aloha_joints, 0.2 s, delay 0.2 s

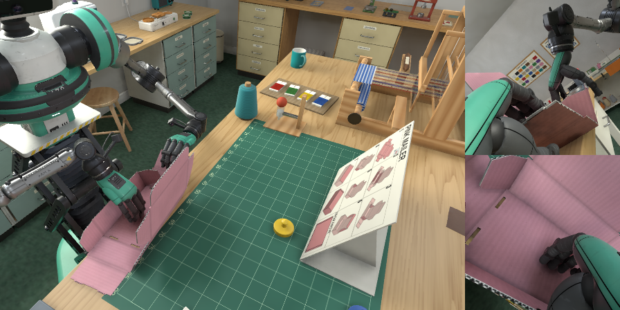R joints 35 38 -60 124 23 -88 58, 378 -57 902, -13 -2 -99, 98 15 -13, 71, tips 15 3 124, 21 89 125, 4 89 125, -12 91 121, -27 90 109. L joints 0 45 -16 99 134 -61 -98, 382 126 934, 16 -77 -62, -12 61 -78, 33, tips 15 -23 125, 21 -71 125, 4 -71 125, -12 -71 122, -28 -74 110. Torso joints 330. Base. Camera 949 -414 1615, -39 66 -64, 85 53 3
[-0.001, 0.778, -0.280, 1.720, 2.344, -1.066, -1.713, 0.34, 0.015, -0.023, 0.125, 0.021, -0.071, 0.125, 0.004, -0.071, 0.125, -0.012, -0.071, 0.122, -0.028, -0.074, 0.110, 0.616, 0.655, -1.044, 2.166, 0.400, -1.535, 1.012, 0.74, 0.015, 0.003, 0.124, 0.021, 0.089, 0.125, 0.004, 0.089, 0.125, -0.012, 0.091, 0.121, -0.027, 0.090, 0.109, 0.330, 0.000, 0.000, 0.000]

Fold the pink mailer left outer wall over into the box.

[0.013, 0.765, -0.290, 1.698, 2.338, -1.073, -1.719, 0.16, 0.015, -0.033, 0.125, 0.021, -0.062, 0.125, 0.004, -0.062, 0.125, -0.012, -0.061, 0.122, -0.027, -0.065, 0.110, 0.617, 0.643, -1.050, 2.129, 0.426, -1.537, 0.997, 0.82, 0.015, 0.003, 0.125, 0.023, 0.096, 0.125, 0.004, 0.097, 0.126, -0.012, 0.091, 0.121, -0.028, 0.092, 0.108, 0.329, 0.000, 0.000, 0.000]
